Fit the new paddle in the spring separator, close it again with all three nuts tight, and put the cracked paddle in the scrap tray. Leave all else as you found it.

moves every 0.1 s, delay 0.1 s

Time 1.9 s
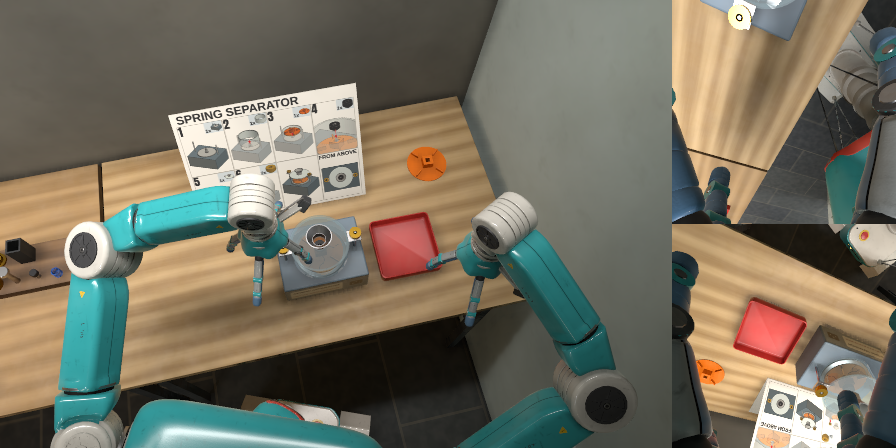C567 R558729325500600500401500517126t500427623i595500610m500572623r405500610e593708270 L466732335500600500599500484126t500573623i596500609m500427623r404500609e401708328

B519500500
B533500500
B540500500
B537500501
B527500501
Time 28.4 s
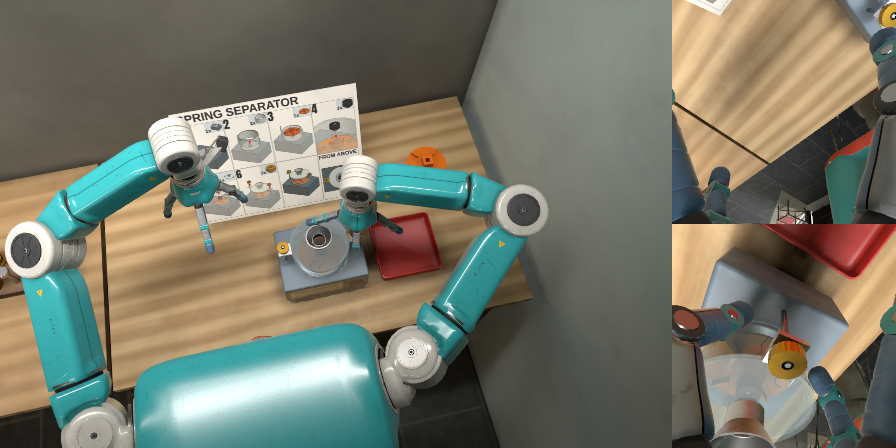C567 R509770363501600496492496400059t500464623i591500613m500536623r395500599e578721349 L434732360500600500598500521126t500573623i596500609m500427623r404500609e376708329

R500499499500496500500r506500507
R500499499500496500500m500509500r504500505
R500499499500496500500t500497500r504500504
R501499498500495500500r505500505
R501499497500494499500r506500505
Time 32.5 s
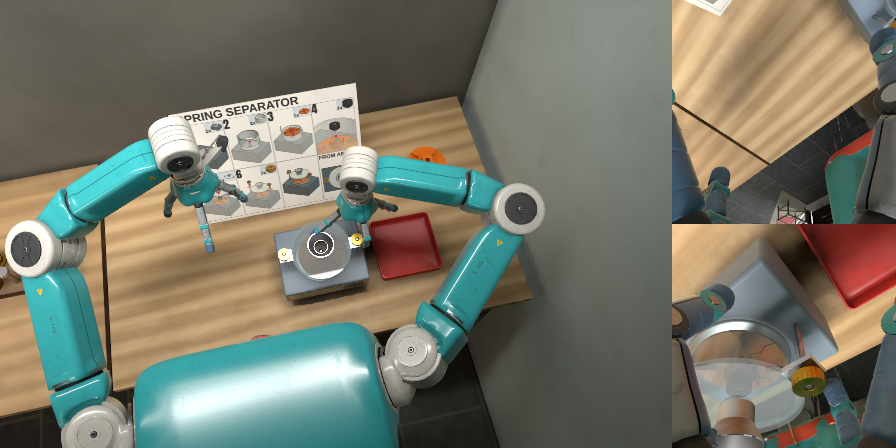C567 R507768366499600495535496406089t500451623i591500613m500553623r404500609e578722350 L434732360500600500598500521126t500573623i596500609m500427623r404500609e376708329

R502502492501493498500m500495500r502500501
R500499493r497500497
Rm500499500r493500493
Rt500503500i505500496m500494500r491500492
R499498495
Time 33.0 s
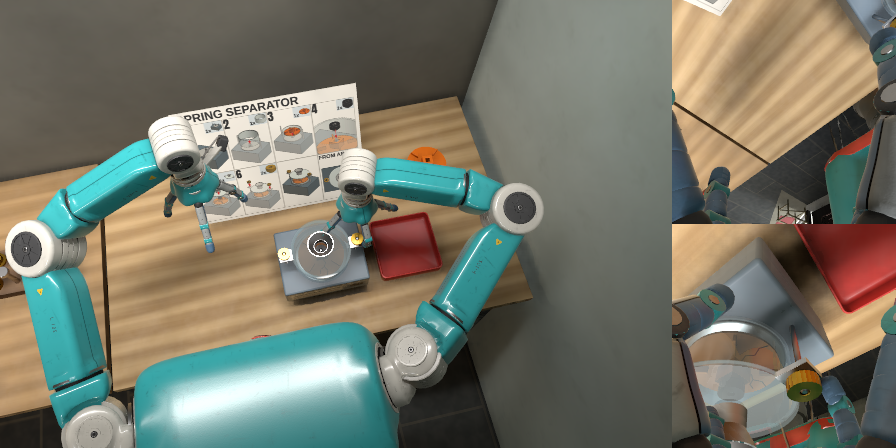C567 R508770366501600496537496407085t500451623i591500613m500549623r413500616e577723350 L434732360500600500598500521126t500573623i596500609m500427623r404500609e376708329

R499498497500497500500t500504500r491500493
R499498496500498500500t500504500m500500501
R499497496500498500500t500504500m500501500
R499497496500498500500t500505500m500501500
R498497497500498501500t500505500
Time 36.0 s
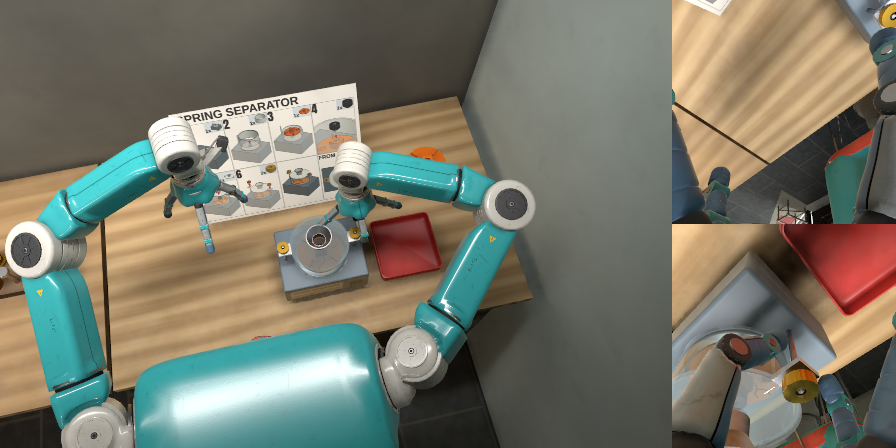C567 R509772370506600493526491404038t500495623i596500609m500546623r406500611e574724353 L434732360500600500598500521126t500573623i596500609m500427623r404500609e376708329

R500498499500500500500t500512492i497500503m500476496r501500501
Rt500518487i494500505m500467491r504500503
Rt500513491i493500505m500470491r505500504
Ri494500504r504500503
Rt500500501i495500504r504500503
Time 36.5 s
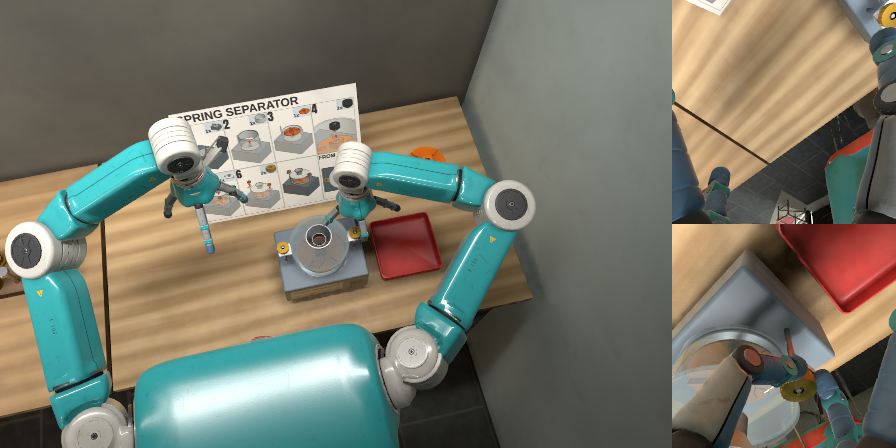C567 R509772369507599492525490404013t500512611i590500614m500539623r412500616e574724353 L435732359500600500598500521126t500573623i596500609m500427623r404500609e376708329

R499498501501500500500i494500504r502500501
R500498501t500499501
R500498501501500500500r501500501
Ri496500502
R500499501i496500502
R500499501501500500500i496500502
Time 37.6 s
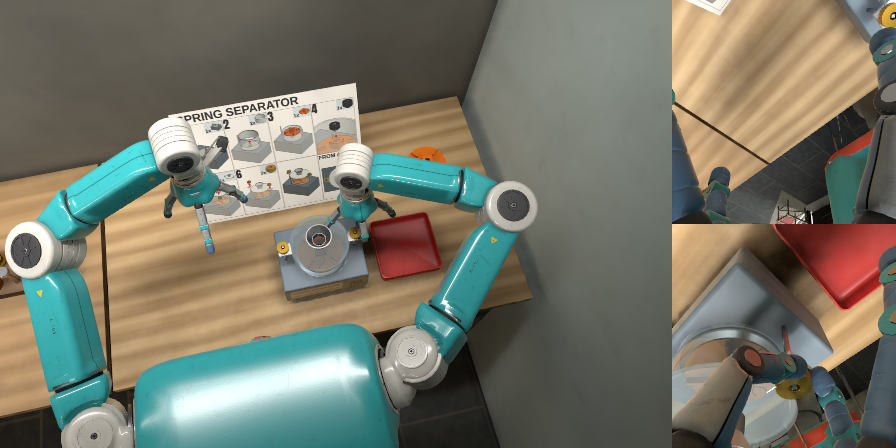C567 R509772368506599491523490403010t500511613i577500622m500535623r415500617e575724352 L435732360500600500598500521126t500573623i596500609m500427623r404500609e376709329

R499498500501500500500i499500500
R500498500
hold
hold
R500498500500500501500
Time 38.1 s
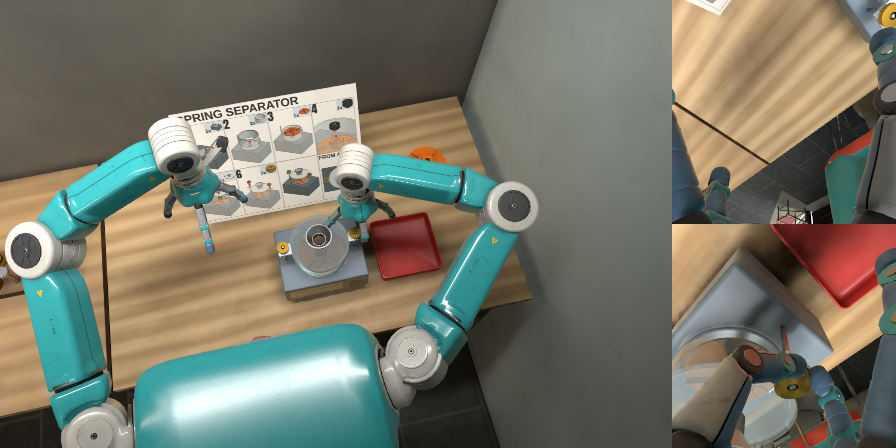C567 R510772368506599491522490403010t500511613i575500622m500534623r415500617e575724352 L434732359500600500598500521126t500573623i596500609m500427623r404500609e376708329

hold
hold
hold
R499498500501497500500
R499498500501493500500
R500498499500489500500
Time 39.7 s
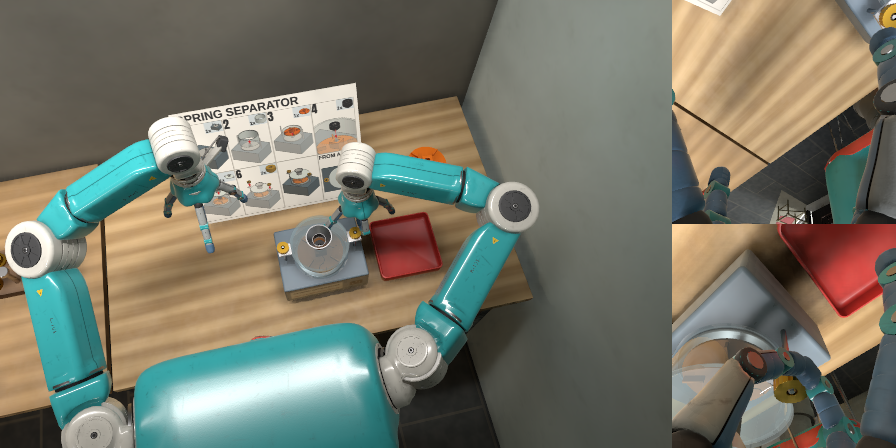C567 R510771369506600493529491405000t500510615i575500622m500518619r416500618e576724352 L434732360500600500598500521126t500573623i596500609m500427623r404500609e376709329

Rt500459510i514500492m500521504r493500495
Rt500445508i515500491m500532504r489500491
Rt500460503i513500491m500534503r489500491
Rt500476498i509500493m500524500
Rm500508500r491500492
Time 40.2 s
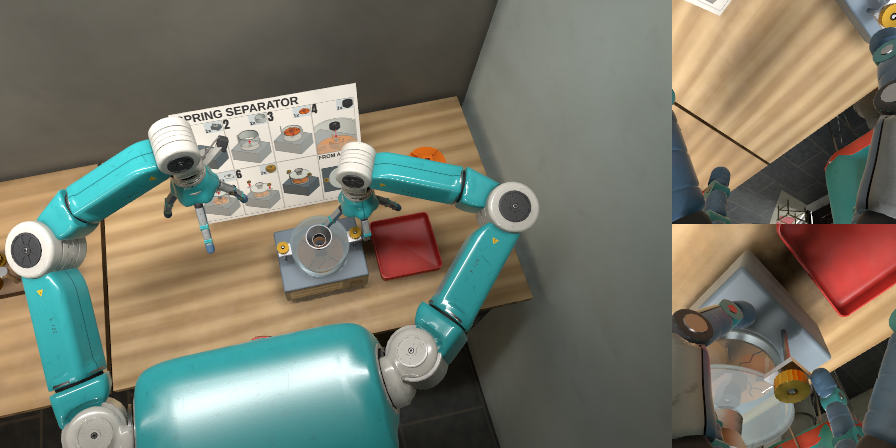C567 R510771369506600493528491404076t500458624i592500612m500547623r410500614e576724352 L434732360500600500598500521126t500573623i596500609m500427623r404500609e376709329

Rt500495499m500500499
Rm500497500r492500492
Rr492500492
Rr492500492
Rr492500491
Rr491500491
R500496498r491500491
R499495498r491500490
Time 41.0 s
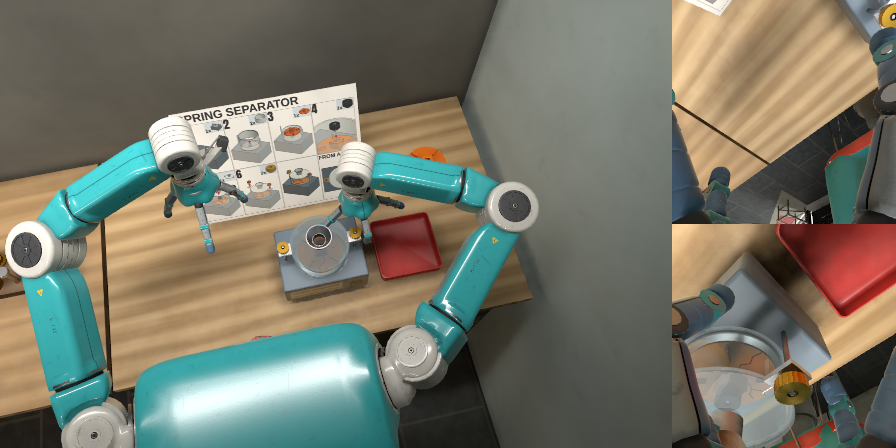C567 R510771369506600492527491404085t500451623i596500609m500550623r407500611e576724352 L435732360500600500598500521126t500573623i596500609m500427623r404500609e376708329

R499494498r491500490
Rr492500491
Rr492500490
Rr492500490
Rr492500490
R499497497500499501500r492500489
R500497498500503501500r492500489
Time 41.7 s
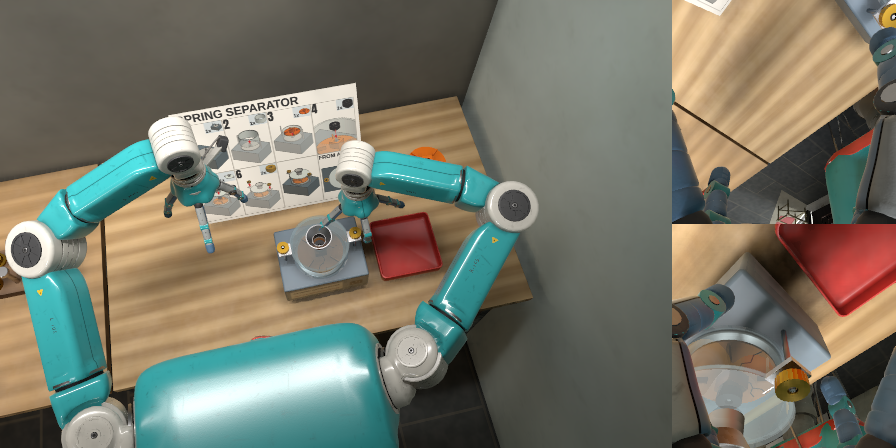C567 R510771369506600493527491404085t500451623i596500609m500550623r405500610e575724352 L435732360500600500598500521126t500573623i596500609m500427623r404500609e376708329

R500498499500506501500r491500489
R500498499500498500500r491500488
Rr494500490
Rr493500490
Rr493500489
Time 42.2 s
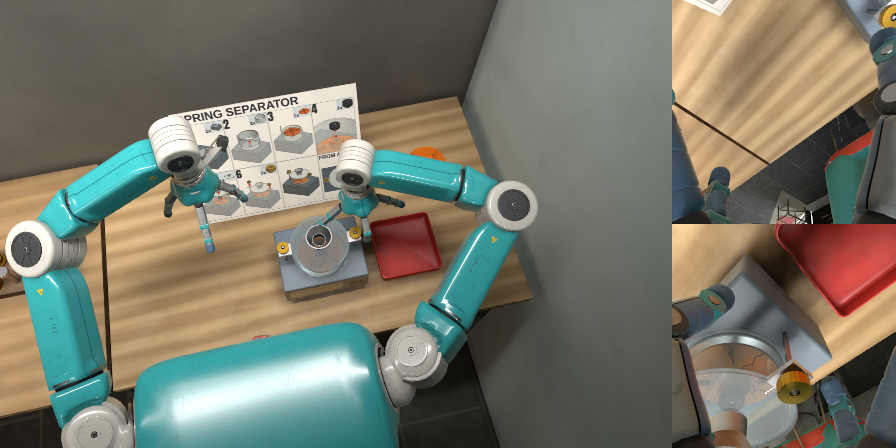C567 R510771370507599492525491404085t500451623i596500609m500550623r402500606e575724352 L434732360500600500598500521126t500573623i596500609m500427623r404500609e376708329

Rr493500489
R499498496500495501500r492500488
R499498496500488501500r492500488
R499497495500481500500r492500488
R499496493500477501500r492500488
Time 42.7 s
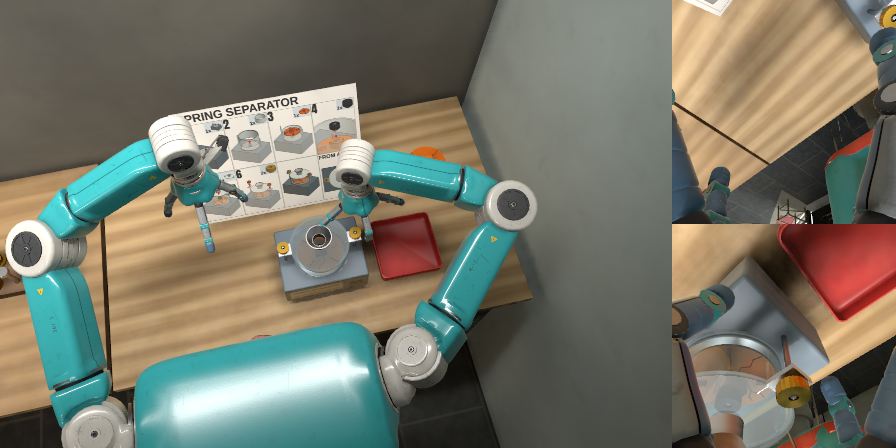C567 R510771371508599493535490407085t500451623i596500609m500550623r401500606e575724352 L434733360500600500598500521126t500573623i596500609m500427623r404500609e376708329

R498496492501475501500r492500488
R499497493500475501500r492500488
R500499493500478500500r493500489
R502499493500485500500r494500490
Rr496500492
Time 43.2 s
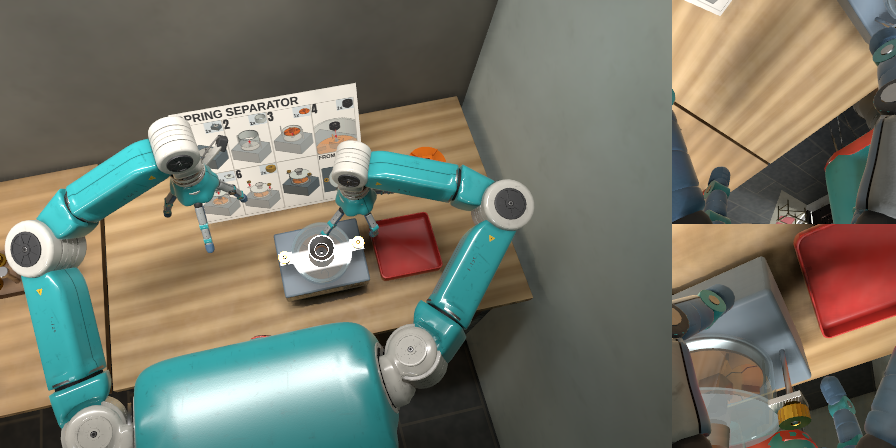C567 R509770371508600496560492420085t500451623i596500609m500550623r397500601e574725353 L434732360500600500598500521126t500573623i596500609m500427623r404500609e376708329

Rr496500492
Rr497500493
Rt500504500m500495500r503500503
R501499495500494500500r506500507
R501500496499496499500t500504500m500495500r507500507
R502501496499497499500t500505500m500495500
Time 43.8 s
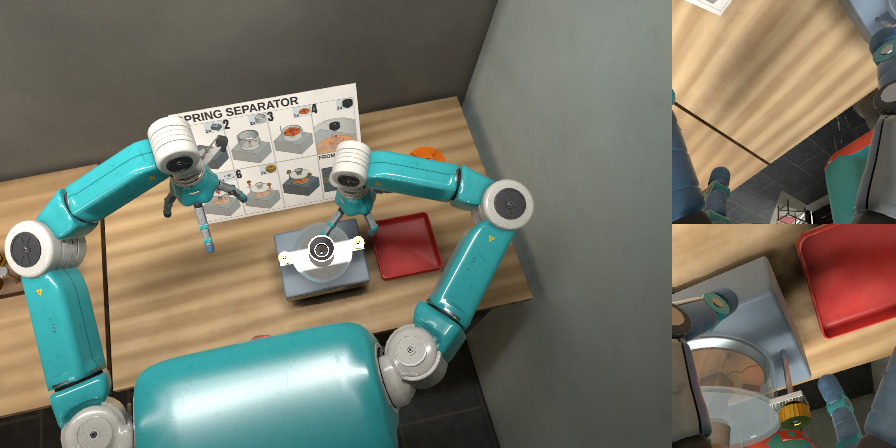C567 R509770371508600495558492419078t500454623i596500609m500546623r399500604e574725353 L434732360500600500598500521126t500573623i596500609m500427623r404500609e376708329

R502501495499497499500t500505500m500495500
R502500495500497499500t500505500m500495500r504500504
R501499496500497499500t500505500m500495500
R501499496499498500500t500505500m500495500
R501499495499498500500t500505500m500495500
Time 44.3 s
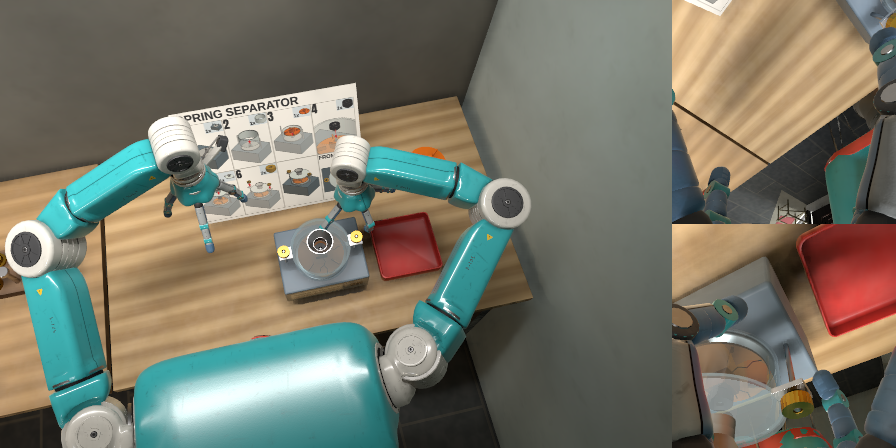C567 R508770373508600494552491415065t500461623i596500609m500540623r405500610e573725354 L434732360500600500598500521126t500573623i596500609m500427623r404500609e376708329

R501499495499498499500t500505500m500495500
R501498496500497499500t500505500m500495500
R500498496500497500500t500505500m500495500
R500498495500498500500t500504500m500495500
R499498497500499500500t500504500m500495500
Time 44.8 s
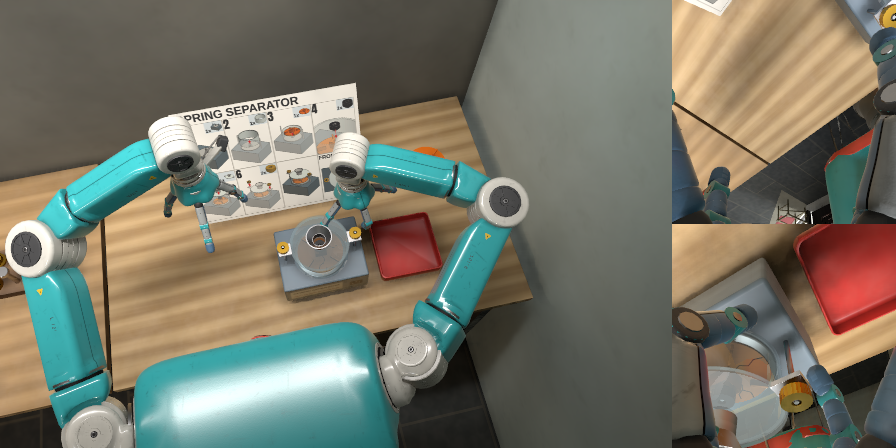C567 R508771374508599492547489412049t500469623i596500609m500532623r409500613e572726354 L435732360500600500598500521126t500573623i596500609m500427623r404500609e376708329

R499498498500499500500t500504500m500495500
R499498498500499500500t500504500m500495500
R499498499t500504500m500495500
Rt500504500m500495500
R500498499t500504500m500495500
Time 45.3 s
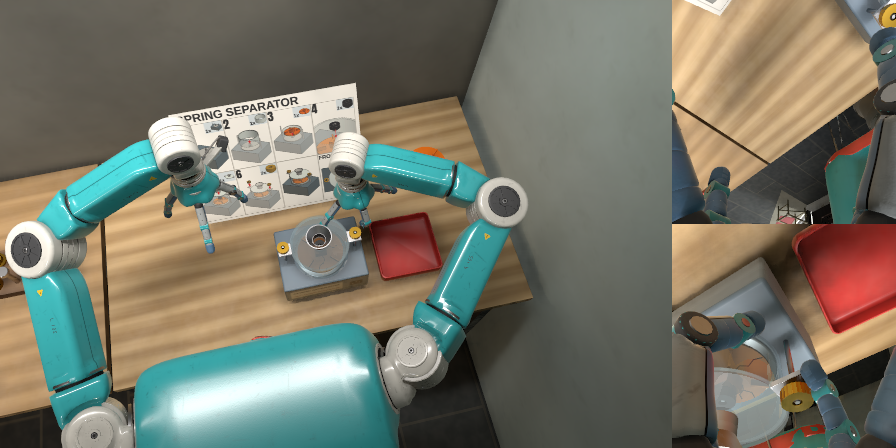C567 R508771374509599492547488412036t500475623i596500609m500525623r409500613e572726355 L434732360500600500598500521126t500573623i596500609m500427623r404500609e376708329

Rt500504500m500495500
R500498498500500500500t500504500m500495500
Rt500504500m500495500
R500498499t500504500m500495500
Rt500504500m500495500
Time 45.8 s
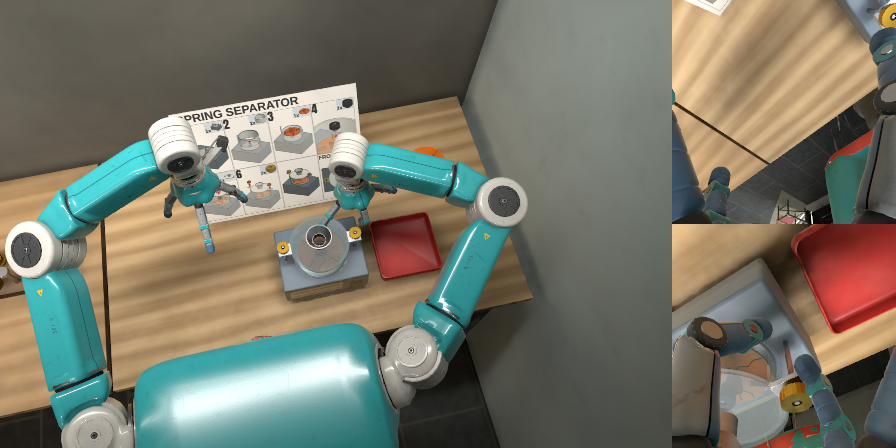C567 R508771374509599492546488412025t500481623i596500609m500519623r408500612e572726355 L434732360500600500598500521126t500573623i596500609m500427623r404500609e376708329

Rt500504500m500495500
Rt500504500m500495500
Rt500504500m500495500
Rt500504500m500494500
R500499499t500504500m500494500
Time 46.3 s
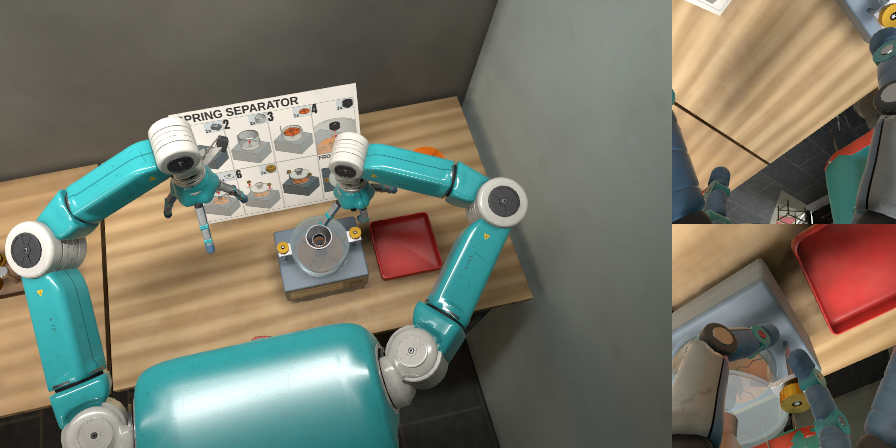C567 R508771374509599492547488412011t500487623i596500609m500511624r407500612e572726355 L434732360500600500598500521126t500573623i596500609m500427623r404500609e376708329

Rt500504500m500494499
Rt500504500m500494499
R500498499t500505500m500495499
Rt500505500m500496500
Rt500505500
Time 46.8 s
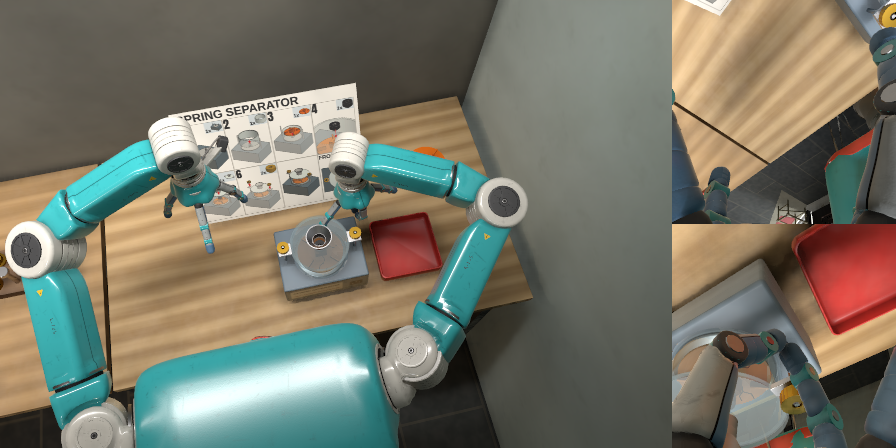C567 R508771374509599492547488412000t500493623i596500609m500505623r407500611e572726355 L434732360500600500598500521126t500573623i596500609m500427623r404500609e376708329

Rt500507496i499500501m500488494r498500499
Rt500520486i496500503m500471477r502500502
Rt500528476i495500504m500462461r504500503
Rt500533466i495500504m500458444r505500504
Rt500532467i495500504m500458445r505500504
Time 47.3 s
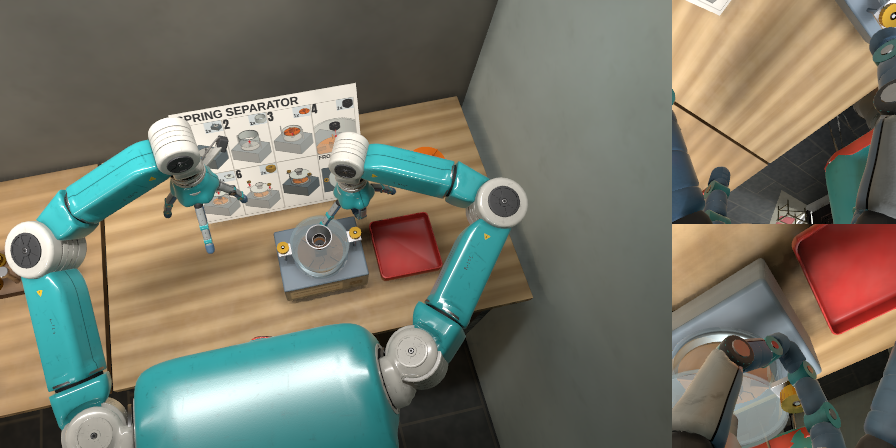C567 R508771374509599492547488412000t500497622i592500612m500503623r409500613e572726355 L434732360500600500598500521126t500573623i596500609m500427623r404500609e376708329

Ri495500504r506500504
Rt500530470i494500504
Rt500528472i494500504m500457444
Rt500527473i494500504m500457443r505500503
Ri494500503r505500503
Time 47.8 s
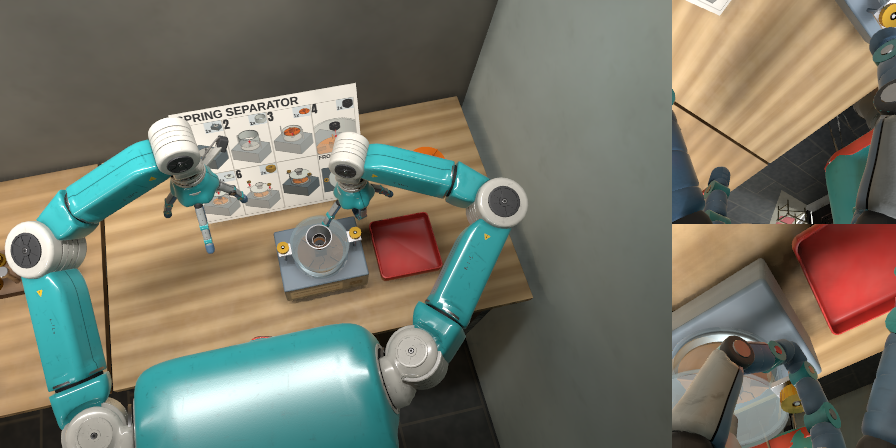C567 R508771374509599492547488412000t500500619i584500618m500504624r416500618e572726355 L434732360500600500598500521126t500573623i596500609m500427623r404500609e376708329

Ri495500503r505500503
hold
Ri497500502
Ri498500501
Ri499500500
hold
Rt500525475i502500499m500458447r501500500
R501498500t500512489i508500496m500471471r497500498
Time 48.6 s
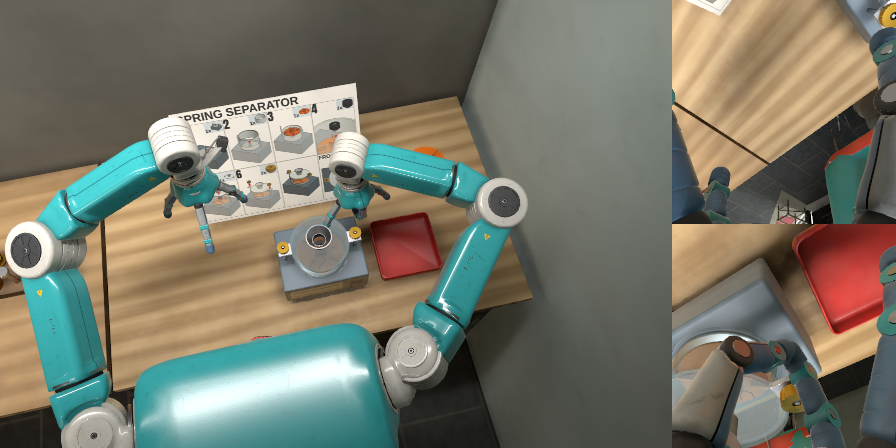C567 R508771374509599492547488412000t500500619i578500621m500504624r419500620e572726355 L434732360500600500598500521126t500573623i596500609m500427623r404500609e376708329

R501497500500501500500t500490501i511500493m500499493r490500493
R501496500500503500500t500478504i511500492m500517499r488500492
R501495500501505500500i509500493m500519501r489500492
R501495500501507500500i509500493r492500494
R502495499501508500500
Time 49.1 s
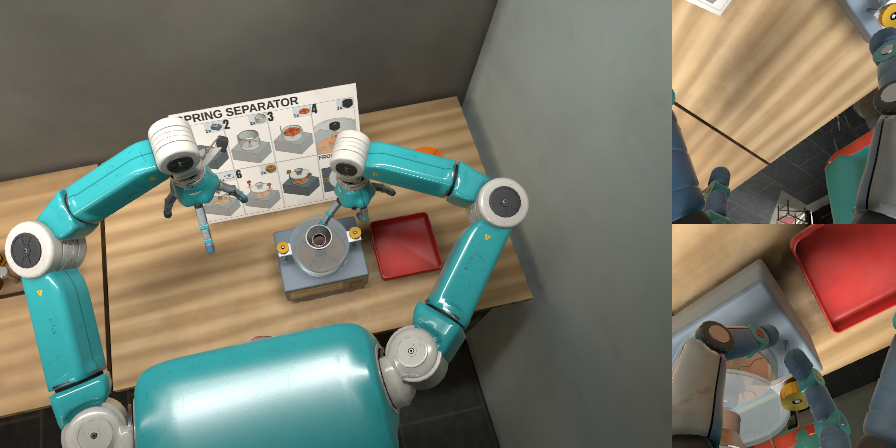C567 R509770374508599492542489410024t500480623i591500613m500517622r407500612e572725354 L434732360500600500598500521126t500573623i596500609m500427623r404500609e376708329

R502495500501509500500i504500497
R502495500501510500500
R501494499501511500500
R501494499501511500500
R501494499501512499500
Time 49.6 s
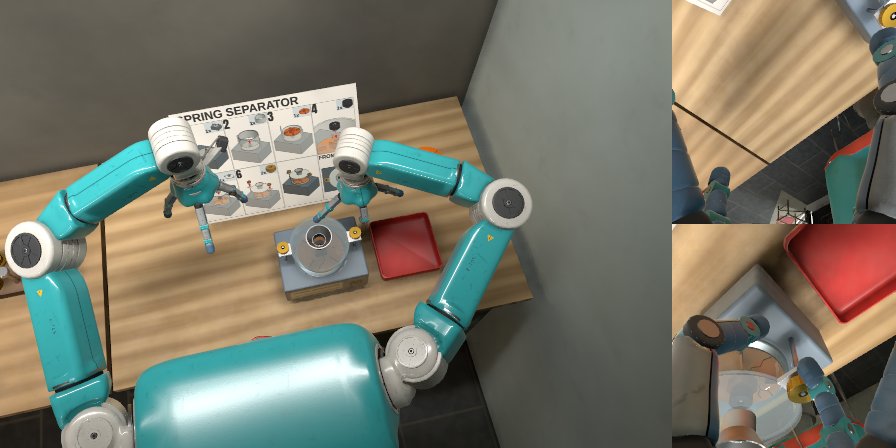C567 R510768375507599492525490404032t500478623i596500609m500523623r404500609e573724353 L434732360500600500598500521126t500573623i596500609m500427623r404500609e376708329

R502494499501513499500
R502493500501513500500
R501493499501513500500
R501493498501514500500
R501493498501514500500
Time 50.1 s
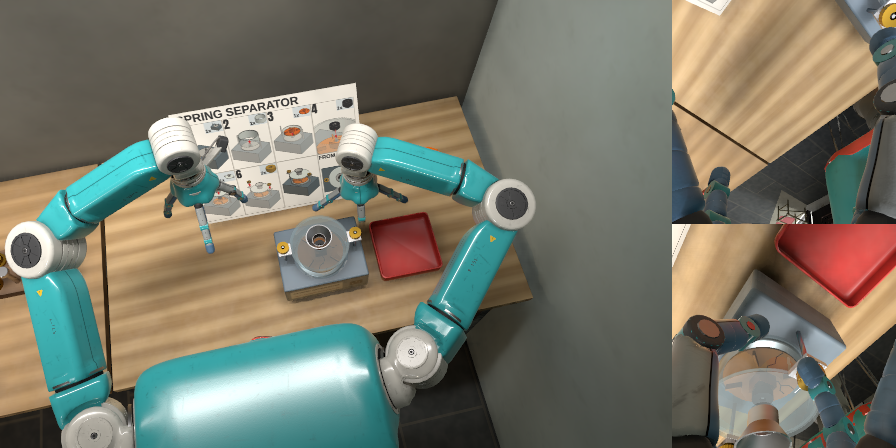C567 R510765375506600492503492400032t500478623i596500609m500523623r404500609e574722353 L434732360500600500598500521126t500573623i596500609m500427623r404500609e376708329

R500492498501514500500
R499492497501514500500
R499493497501515500500
R499493496501515500500
R499494495501515500500
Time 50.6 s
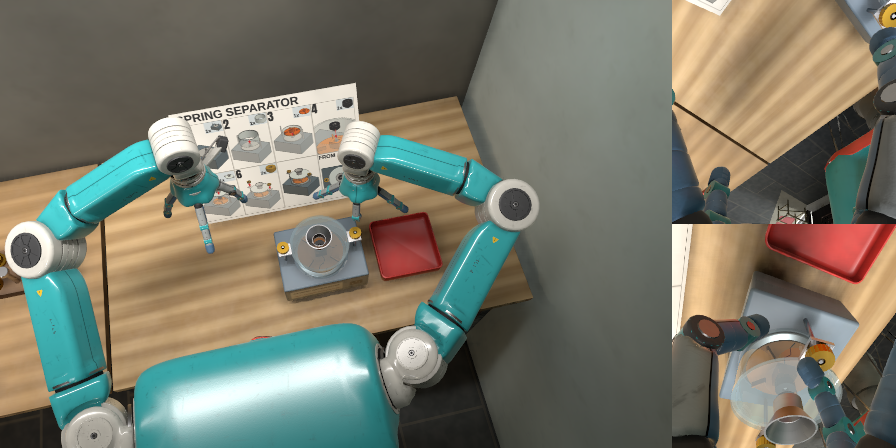C567 R510762374504600493473494404032t500478623i596500609m500523623r404500609e575720351 L434732360500600500598500521126t500573623i596500609m500427623r404500609e376708329

R499495494502515500500
R500495494502515500500
R500495493501515500500
R499496493501515500500
R498497493501515500500
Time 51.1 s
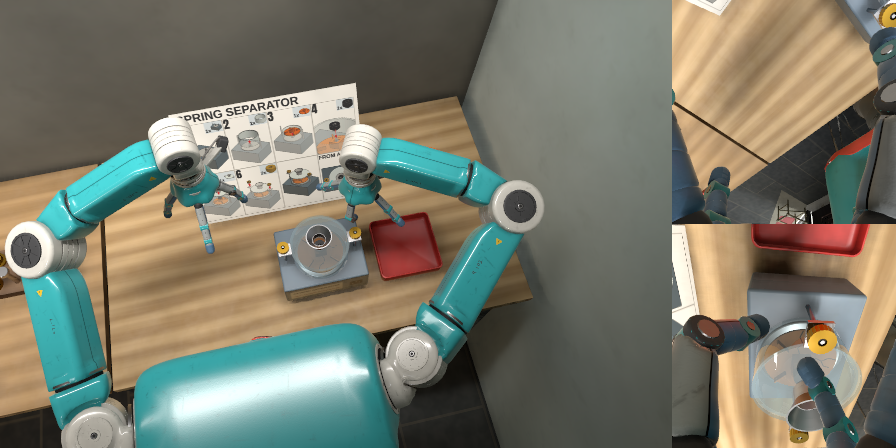C567 R510760371502600494448496415032t500478623i596500609m500523623r404500609e576718350 L434732360500600500598500521126t500573623i596500609m500427623r404500609e376708329

R499497493501515500500
R499498493501515500500
R499498493501515499500
R499499493501514499500
R499499494501513500500
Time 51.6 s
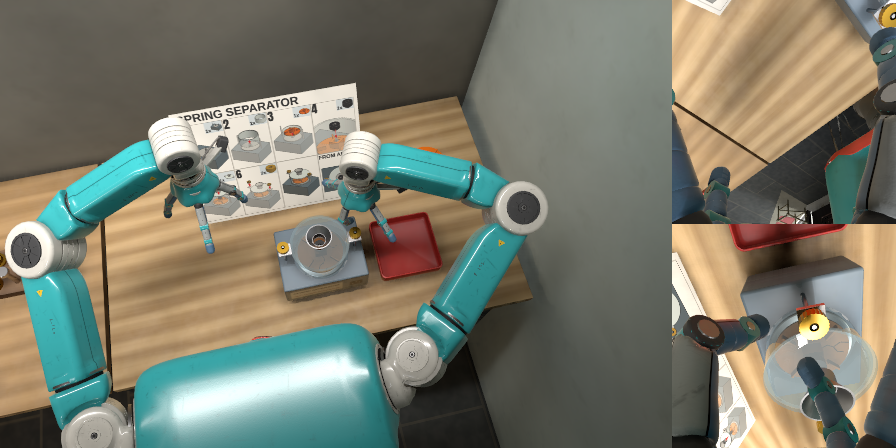C567 R509759368501600496426498433032t500478623i596500609m500523623r404500609e577716349 L434732360500600500598500521126t500573623i596500609m500427623r404500609e376708329

R499499494501513500500
R499499493501513500500
R499499493501512500500e502493496
R499499494501512500500e502495497
R499499494501511500500
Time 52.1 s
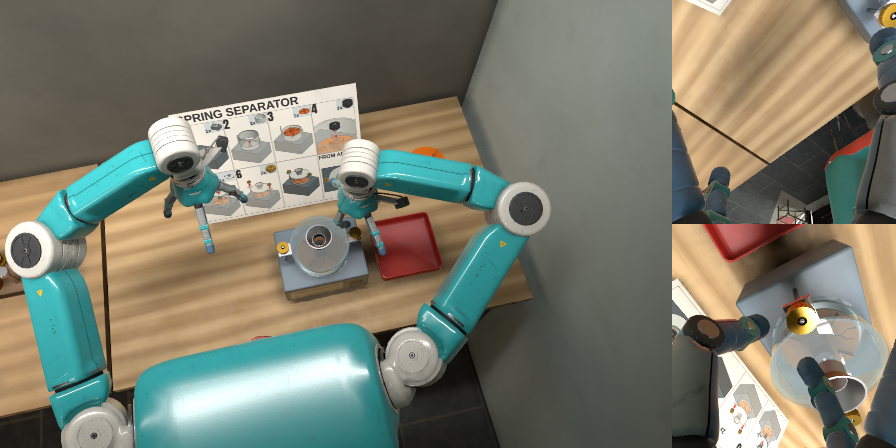C567 R508759365501600497413499450032t500478623i596500609m500523623r404500609e577714348 L434732360500600500598500521126t500573623i596500609m500427623r404500609e376709329

R499499494501511500500
R500499495501510500500
R500499496501509500500
R500499496500508500500
R499499496500508500500
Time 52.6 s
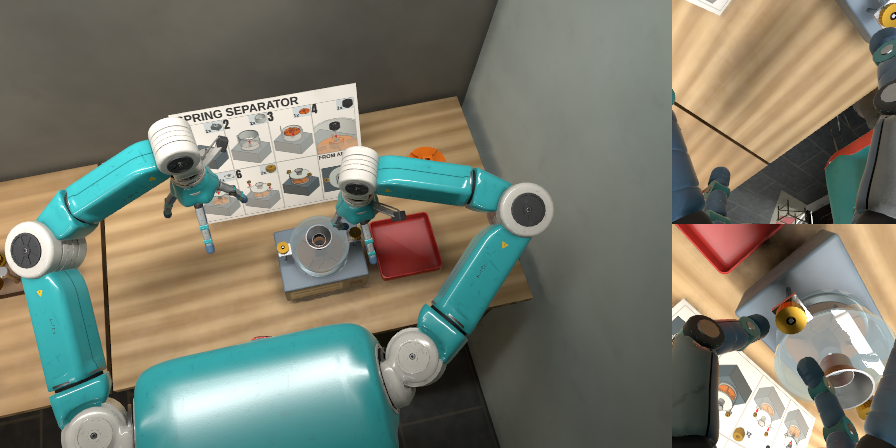C567 R508760362500600499405500470032t500478623i596500609m500523623r404500609e578713347 L434732360500600500598500521126t500573623i596500609m500427623r404500609e376708329

R499499496501507500500
R499498496501505500500
R500498497500504500500
hold
R500499499500501500500
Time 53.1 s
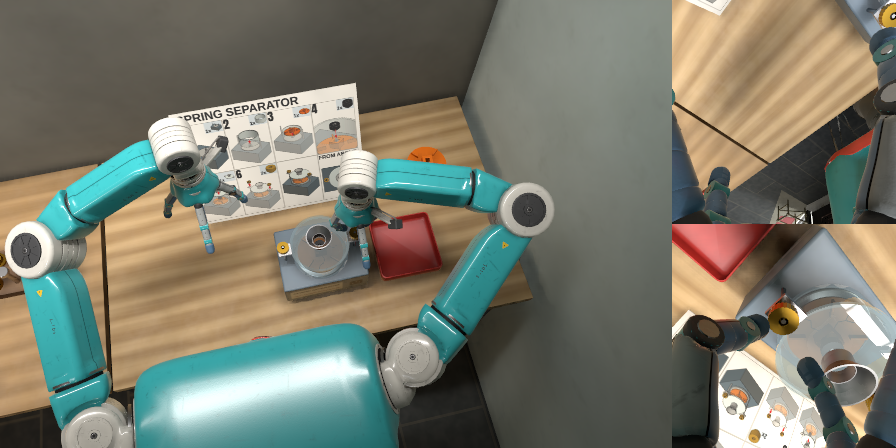C567 R507760361500600500402500480032t500478623i596500609m500523623r404500609e578713347 L434732360500600500598500521126t500573623i596500609m500427623r404500609e376708329

hold
hold
Rt500498500m500501500
Rt500488503i495500504m500511503r505500504
Rt500471505i487500510m500529505r513500510
Rt500459501i480500512m500542501r520500512
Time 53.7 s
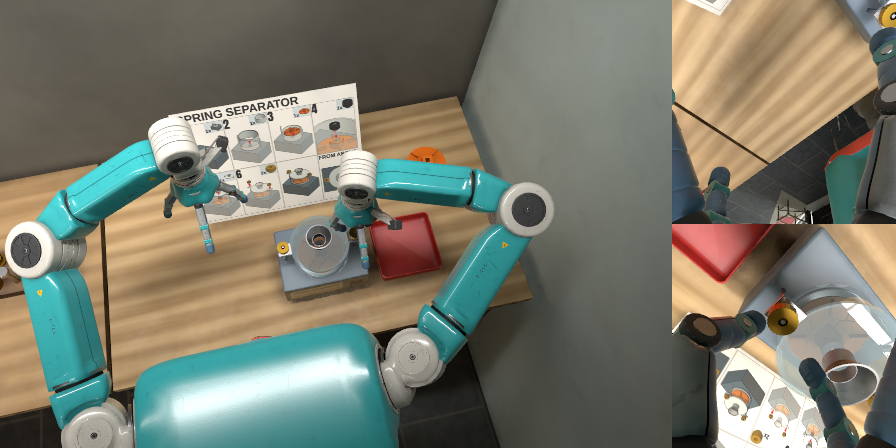C567 R507760361500600500402500480054t500465627i592500612m500533626r408500612e578713347 L434732360500600500598500521126t500573623i596500609m500427623r404500609e376708329

Rt500463497i481500511m500540497r519500511
Rt500476495
hold
hold
hold
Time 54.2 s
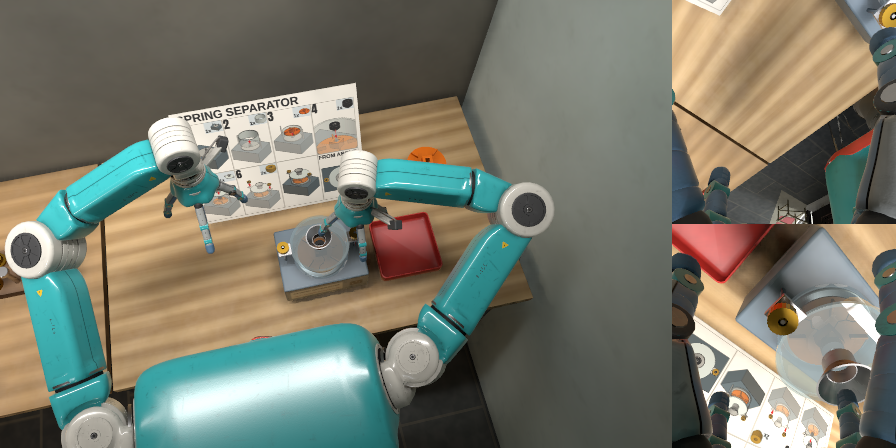C567 R507760361500600500402500480126t500428623i574500623m500572624r427500623e578713347 L434732360500600500598500521126t500573623i596500609m500427623r404500609e376708329

Rt500507500i492500500m500494500r507500500
Rt500512500i487500500m500488500r512500500
Rt500511500r511500500
Rt500509499i489500499m500490499r510500499
Rt500506500i489500500m500490500r510500500
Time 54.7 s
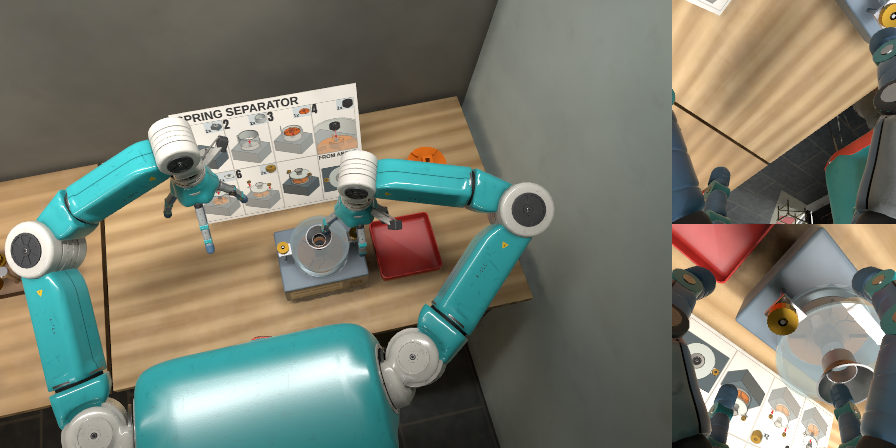C567 R507760361500600500402500480106t500440623i559500623m500560624r440500624e578713347 L434732360500600500598500521126t500573623i596500609m500427623r404500609e376708329

Rt500505500i488500500m500489500r511500500
Rt500505500i488500500m500489500r512500500
Rt500506500i488500500m500489500r511500500
Rt500507500i488500500m500489500r511500500
Rt500508500i488500500m500488500r512500500
